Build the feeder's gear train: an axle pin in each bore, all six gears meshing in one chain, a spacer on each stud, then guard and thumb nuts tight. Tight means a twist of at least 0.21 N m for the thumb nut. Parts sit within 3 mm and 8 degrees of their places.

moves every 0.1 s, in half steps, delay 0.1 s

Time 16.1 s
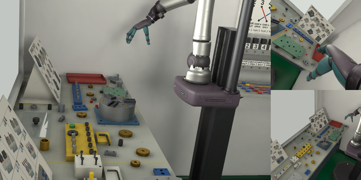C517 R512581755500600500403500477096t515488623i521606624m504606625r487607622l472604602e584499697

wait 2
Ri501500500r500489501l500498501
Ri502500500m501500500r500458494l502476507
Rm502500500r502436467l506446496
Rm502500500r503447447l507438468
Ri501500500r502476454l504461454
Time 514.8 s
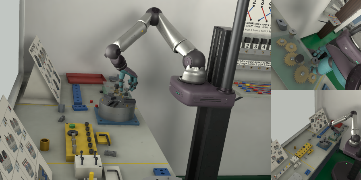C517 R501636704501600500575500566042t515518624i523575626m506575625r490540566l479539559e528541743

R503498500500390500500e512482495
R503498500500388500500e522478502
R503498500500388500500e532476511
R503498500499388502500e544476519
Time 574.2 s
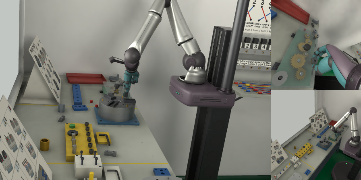C517 R502637703501600500511500599019t510530624i525564625m506564625r490541557l479541551e537514713

R503498500500520500500
Rt511528489r499501499l500501499
hold
hold
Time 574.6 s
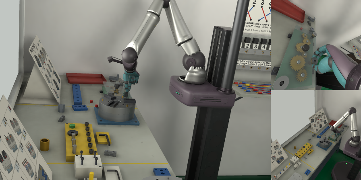C517 R502637703501600500519499598019t511530624i525564625m506564625r490542556l478542551e536515713

Rt512528489i496486495
hold
hold
R503498500500506500500t513529488r500501500
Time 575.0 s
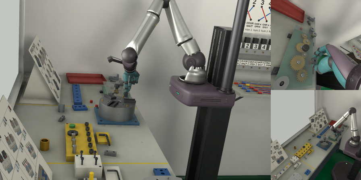C517 R502637703501600500519499598019t511530624i524564625m506564625r490543556l478542551e536515713

R503498500500510500500
R503498500500514500500
R502498501500514500500
hold
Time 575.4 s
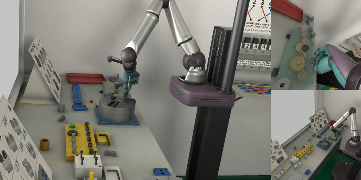C517 R502637703501600500523499597019t512530624i524565625m506564625r490543556l478542550e536515713

hold
hold
Rt513529489i497484495
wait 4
Rt514529488
hold
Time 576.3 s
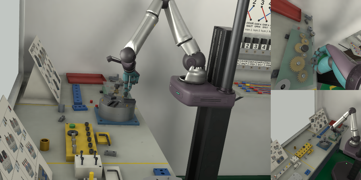C517 R502637703501600500526499597019t512529624i523564625m506564625r490543556l478542550e535516713

hold
Rt508515496i499492498m500492497
Rt499500500i500499500m500499500
Rt500498500i500502500m500502500
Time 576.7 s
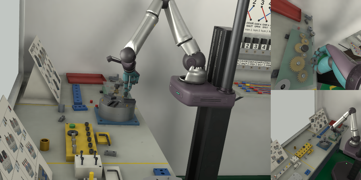C517 R502637703501600501526499597020t513529624i524565625m506564625r490543556l478542550e535516713

Rt500496500i499504500m500504500
Rt502494500i499506500m500506500r500499502l500499501
Rt503495500i500505500m500505500r500500504l501498505
Rt502498500i500501500m500502500r500499504l500498504
